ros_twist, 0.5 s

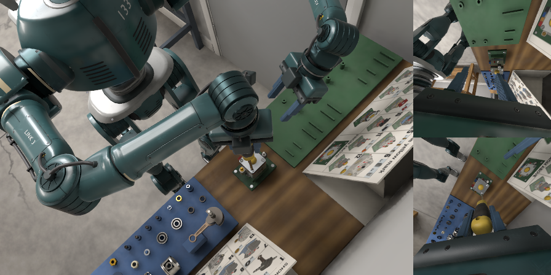R 461 50 236, 0 0 -100, 68 73 0, 33. L 416 198 160, -22 -54 -81, 93 -38 0, 60. Base. Camera 692 -94 888, -42 14 -89, 66 72 -20

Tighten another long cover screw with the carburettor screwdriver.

right_twist: {linear: {x: -0.003, y: -0.001, z: 0.000}, angular: {x: 0.00, y: 0.00, z: -1.04}}
right_gripper: {position: 0.000}
left_twist: {linear: {x: 0.000, y: 0.000, z: 0.000}, angular: {x: 0.00, y: 0.00, z: 0.00}}
left_gripper: {position: 0.060}
cmd_vel: {linear: {x: 0.000, y: 0.000}, angular: {z: 0.000}}
